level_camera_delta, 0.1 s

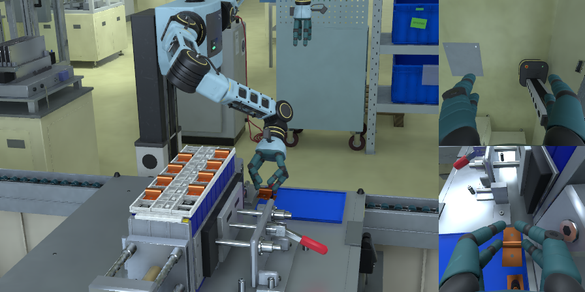R 103 648 1543, -22 68 -70, -95 0 30, 12, tips 18 -16 129, 19 12 128, -19 24 130, -19 -24 131. L 305 397 2351, 0 100 0, -25 0 -97, 112, tips 19 66 131, 19 -66 131, -19 -66 131, -19 66 131. Base. Camera 734, -1 33 94, 100 3 0

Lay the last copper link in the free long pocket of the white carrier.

R504441479500500500499t500500500i500500500m500489497r500511497 L500500500500500500500 B500500500
